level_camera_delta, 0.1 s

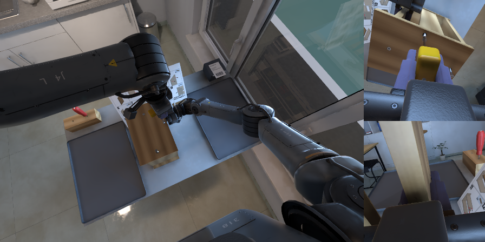R -150 743 258, -92 -1 -38, -38 0 92, 20. L -75 513 213, 0 100 0, 56 0 -83, 26. Base. Camera 964, 0 94 33, 100 0 0

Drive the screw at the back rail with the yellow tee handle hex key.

R500500500500499499480 L500500500500447500474 B500500500
